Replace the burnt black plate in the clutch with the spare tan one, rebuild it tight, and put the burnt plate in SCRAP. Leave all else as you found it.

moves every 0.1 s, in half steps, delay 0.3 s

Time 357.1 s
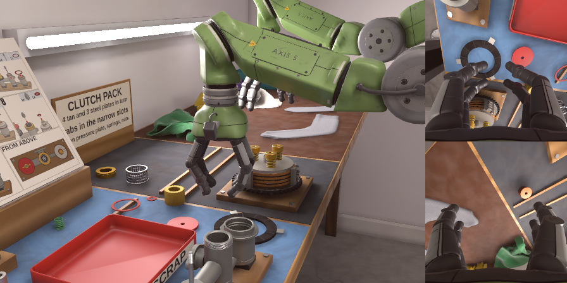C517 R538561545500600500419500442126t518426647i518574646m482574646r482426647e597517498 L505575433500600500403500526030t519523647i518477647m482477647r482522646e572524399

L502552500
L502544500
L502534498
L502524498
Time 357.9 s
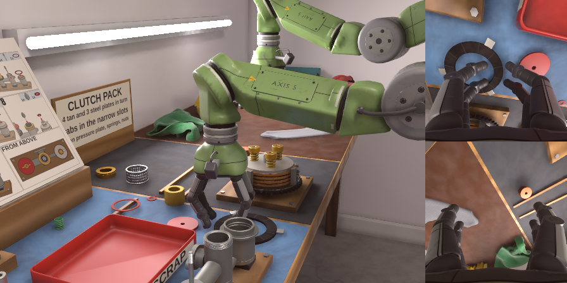C517 R538561545500600500419500442126t518426647i518574646m482574646r482426647e597517498 L505592434501600500403501525030t519523647i518477647m482477647r482522646e573530399

hold
hold
hold
L502500500i500499500
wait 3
Lt500495500i500505500m500505500r500496500
hold
Lt500495500i500505500m500505500r500496500
Lt500495500i500505500m500505500r500496500
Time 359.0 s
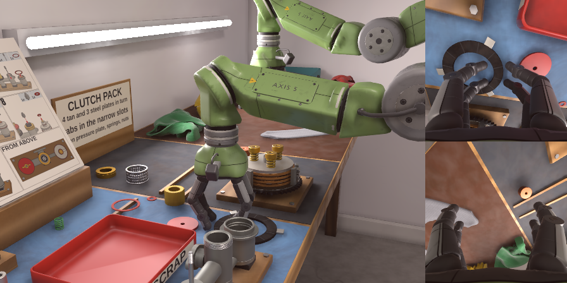C517 R538561545500600500419500442126t518426647i518574646m482574646r482426647e597517498 L505592434500600499403500524030t519523647i518477647m482477647r482522646e573530399

Lt500495500i500505500m500505500r500496500
Lt500495500i500505500m500505500r500496500
Lt500499500i500505500m500501500r500496501
Li500501500r500496501
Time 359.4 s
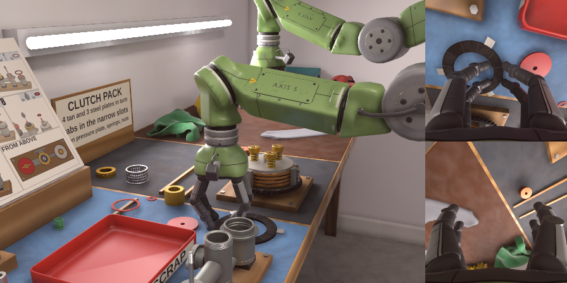C517 R538561545500600500419500442126t518426647i518574646m482574646r482426647e597517498 L505592434500600499403500524016t519516647i518484647m482484647r482517646e573530399

Lt500497499i500503499m500502499r500499499
Lt500492497i500510496m500510496r500492496
hold
Lm500509497
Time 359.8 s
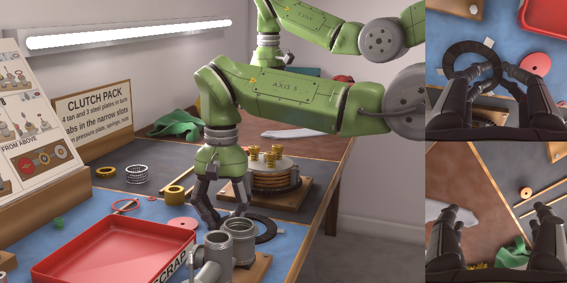C517 R539561545500600500419500442126t518426647i518574646m482574646r482426647e597517498 L505592434500600499403500524014t519515647i518485647m482484647r482514647e573530399

Lt500495498i500510496m500509497r500493498
Lt500495498i500511496m500510496r500492497
Lt500494498i500512495m500512496r500490496
L502492498t500493497i500513494m500513495r500489495
L502476498t500492497i500515494m500514494r500487495
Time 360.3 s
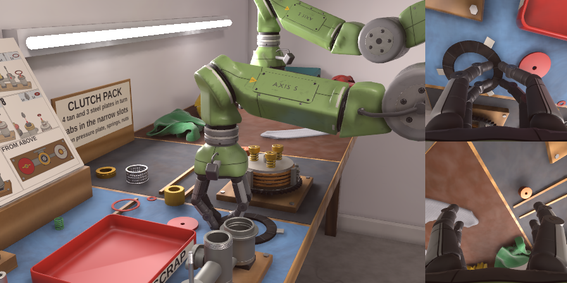C517 R539561545500600500419500442126t518426647i518574646m482574646r482426647e597517498 L505592434500600499403500524008t519511645i518487647m482486646r482513646e573530399

L500452500i500516493m500515493r500486494
L500430500t500491496i500517492m500517493r500485494
L495418491500486498500t500490495i500518491m500518492r500483493
L485416480500460498500t500489495i500520491m500519491r500482492
L474438468500432500500
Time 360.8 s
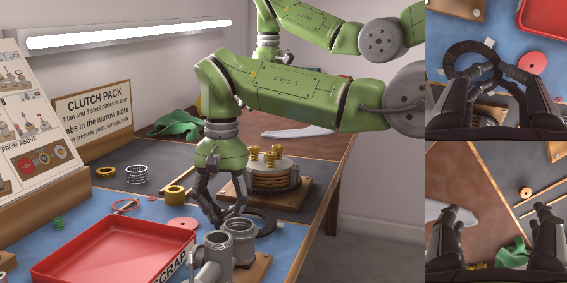C517 R538561545500600500419500442126t518426647i518574646m482574646r482426647e597517498 L505587434500600500403500524008t519511646i518487647m482487646r482513646e573529399

L463468460500410500500
L460492454500398498500
L456498451500394500500
L456500451500394500500
